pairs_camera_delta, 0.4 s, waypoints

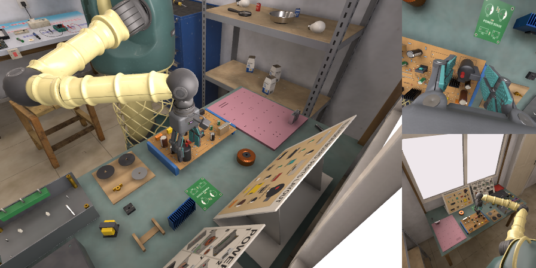R -50 38 733, 0 73 68, -73 47 -50, 63. Base. Camera 629, 0 -74 -68

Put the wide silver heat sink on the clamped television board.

position x=+2 y=-17 z=-17 rotation rx=+0.1 ry=-0.1 rz=+0.1 | base forward=+0 left=+0 turn_left=+0.0
